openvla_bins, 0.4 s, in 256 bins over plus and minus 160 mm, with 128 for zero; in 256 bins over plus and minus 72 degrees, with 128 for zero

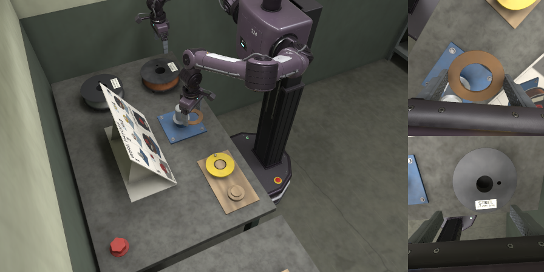R -199 -426 1547, 0 64 77, -42 -70 58, 110. L -49 -84 1385, 0 64 77, -51 66 -55, 87. Base. Camera 1173, 1 -64 -77

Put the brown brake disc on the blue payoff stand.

128 127 129 128 128 128 255 92 83 166 128 135 136 180 128 128 128
